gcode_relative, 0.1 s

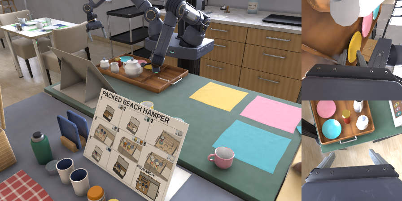R 386 -472 184, 7 43 -90, 98 -18 0, 109. L 328 13 47, -57 -61 -56, -38 -40 83, 30. Base. Camera 1545 1008 711, -66 -56 -51, -63 77 -3

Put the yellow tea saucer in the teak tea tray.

T2 G91 G1 X0.0 Y-0.4 Z-0.2 A0.1 B0.0 C0.0 S32.0
